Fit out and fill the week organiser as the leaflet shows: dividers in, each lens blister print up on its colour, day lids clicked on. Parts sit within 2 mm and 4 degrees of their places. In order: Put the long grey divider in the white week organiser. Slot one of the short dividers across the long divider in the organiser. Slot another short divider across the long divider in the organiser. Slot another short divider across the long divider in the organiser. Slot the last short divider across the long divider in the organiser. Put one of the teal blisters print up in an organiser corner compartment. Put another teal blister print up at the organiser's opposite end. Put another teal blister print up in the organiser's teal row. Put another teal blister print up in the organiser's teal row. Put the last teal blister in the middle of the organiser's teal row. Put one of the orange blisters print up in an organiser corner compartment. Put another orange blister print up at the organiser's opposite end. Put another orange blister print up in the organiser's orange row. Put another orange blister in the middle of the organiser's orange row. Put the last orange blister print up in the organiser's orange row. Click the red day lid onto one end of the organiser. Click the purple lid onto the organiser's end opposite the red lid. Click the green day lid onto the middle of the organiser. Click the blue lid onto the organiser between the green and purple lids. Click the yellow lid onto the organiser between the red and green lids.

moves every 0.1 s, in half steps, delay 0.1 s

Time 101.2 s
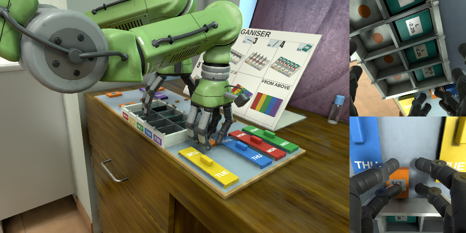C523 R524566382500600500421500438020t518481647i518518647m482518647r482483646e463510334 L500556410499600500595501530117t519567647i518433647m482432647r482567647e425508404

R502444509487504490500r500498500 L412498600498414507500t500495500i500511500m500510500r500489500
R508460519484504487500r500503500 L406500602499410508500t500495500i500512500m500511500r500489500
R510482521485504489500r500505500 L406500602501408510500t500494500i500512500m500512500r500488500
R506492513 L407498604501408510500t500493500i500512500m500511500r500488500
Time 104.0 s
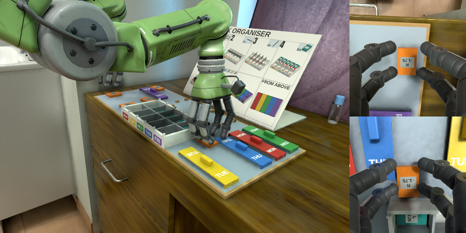C523 R526565385509599488419500441024t518480647i518520647m482520647r482480647e465507338 L445558471489599491440501580028t519522647i518478647m482479646r482521646e403504417

hold
hold
Rm500501500
hold
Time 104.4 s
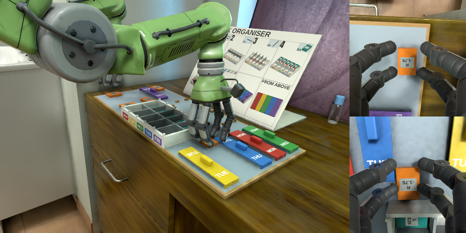C523 R526566385509599489419500441024t518480647i518520647m482520647r482480647e465508338 L445558471489599491440501580028t519522647i518478647m482479646r482521646e403504417

Rt500503500i500497500m500497500r500504500
Rt500505500i500495500m500499500r500506500
Rt500505500i500495500r500503500
Rt500502499i500497499m500495498r500505498
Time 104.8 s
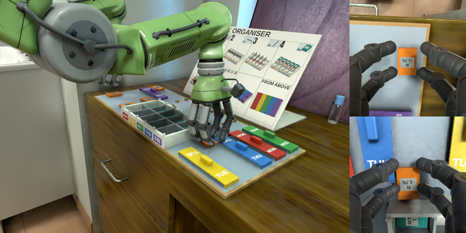C523 R526566385509599489419500441017t518483647i518517647m482520647r482482647e465508338 L445558471489599491440501580028t519522647i518478647m482479646r482521646e403504417

Rt500505498i500492497m500488497r500511496
Rt500507498i500489496m500485496r500514495
Rt500507498i500490496m500485495r500515495
Rt500505498i500492497m500484494r500516494
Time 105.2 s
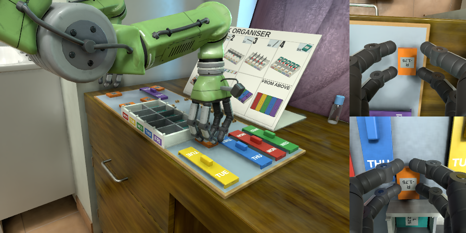C523 R526566385509599489419500441001t518490645i518508644m482517647r482483647e465508338 L445558471489599491440501580028t519522647i518478647m482479646r482521646e403504417

Rt500495503i500508504m500497500r500503500
R499494498t500494503i500509504m500496500
R499484498500502500500m500495500r500504499
R499464498500508500500m500495499
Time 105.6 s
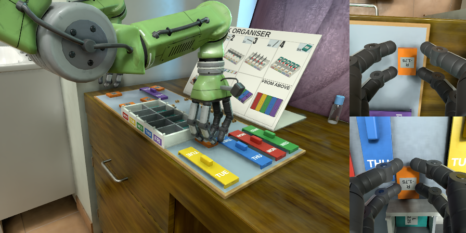C523 R526565385509599489419500441009t518487647i518512646m482517647r482483648e465508338 L445558471489599491440501580028t519522647i518478647m482479646r482521646e403504417

R496446498501518502500m500495499r500505499
R483442502504546502500m500494498r500505498
R466448503506576500500r500506498
R450462503504590502500m500493498
